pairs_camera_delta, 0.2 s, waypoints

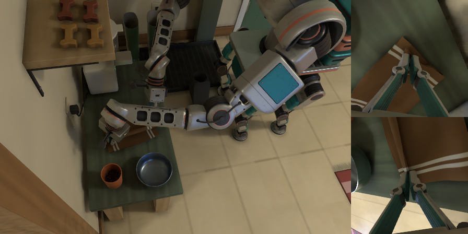R -103 22 1183, -13 87 48, -31 -50 81, 2. L -260 95 1133, -26 41 87, -78 -62 6, 4. Camera 1080, 7 -51 -86

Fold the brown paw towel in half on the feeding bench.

R: position x=+1 y=+2 z=+3 rotation rx=-0.2 ry=+0.0 rz=+0.0 grip=-2 | L: position x=+1 y=+3 z=+2 rotation rx=+0.2 ry=-0.2 rz=-0.4 grip=+2
